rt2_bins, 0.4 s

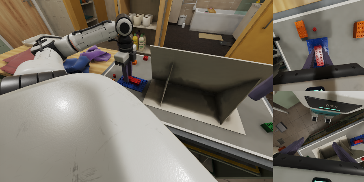R 304 -32 317, 0 0 -100, 1 100 0, 128. L 326 440 40, 0 0 -100, 87 49 0, 30. Base. Head 54 49. Camera 115 64 416, 38 54 -75, 81 -58 0

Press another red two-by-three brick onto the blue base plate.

0 128 128 128 128 128 128 0 127 129 122 128 128 128 255 128 128 128 128 128
